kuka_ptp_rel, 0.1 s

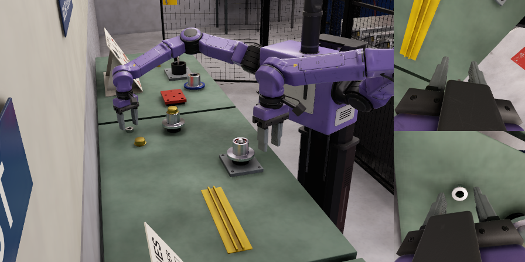R joints 124 67 36 75 84 87 -122, 511 -538 33, -1 1 -100, -100 -10 1, 55. L joints 145 45 50 116 -27 -95 -9, 427 181 198, 0 -1 -100, -100 2 0, 42. Torso joints 716. Base. Camera 1215 911 766, -53 -73 -44, -80 60 -4

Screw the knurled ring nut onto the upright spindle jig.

R: PTP_REL {A1 -0.31, A2 0.05, A3 0.04, A4 -0.02, A5 0.12, A6 -0.36, A7 0.09}
L: PTP_REL {A1 0.69, A2 1.64, A3 -1.28, A4 -1.44, A5 -0.01, A6 -1.63, A7 -0.26}
